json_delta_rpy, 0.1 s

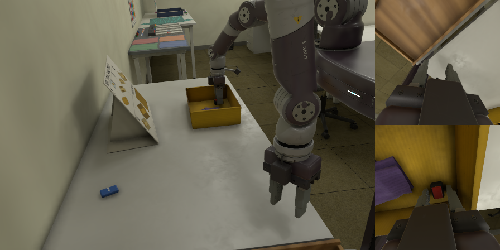R 322 -657 25, 0 0 -100, -2 -100 0, 44. L 320 169 119, 0 0 -100, 61 -79 0, 46. Base. Camera 531 629 556, -4 -89 -45, -99 8 -8

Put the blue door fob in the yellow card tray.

{"right": {"position": {"x": 0.0, "y": 0.1, "z": 9.5}}}
